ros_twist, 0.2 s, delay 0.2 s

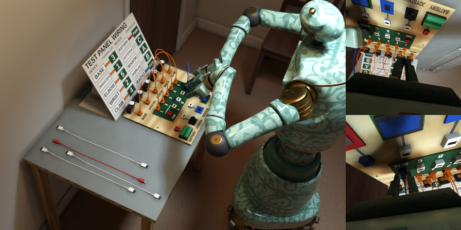R 573 18 48, 61 1 -80, -1 100 0, 20. L 509 193 176, 59 2 -81, -2 100 1, 12. Base. Camera 166 1355 1433, 21 -62 -76, -90 -42 9

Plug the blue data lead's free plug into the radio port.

right_twist: {linear: {x: -0.055, y: -0.025, z: 0.111}, angular: {x: 0.00, y: 0.10, z: 0.00}}
right_gripper: {position: 0.020}
left_twist: {linear: {x: 0.000, y: 0.000, z: 0.000}, angular: {x: 0.00, y: 0.00, z: 0.00}}
left_gripper: {position: 0.000}
cmd_vel: {linear: {x: 0.000, y: 0.000}, angular: {z: 0.00}}
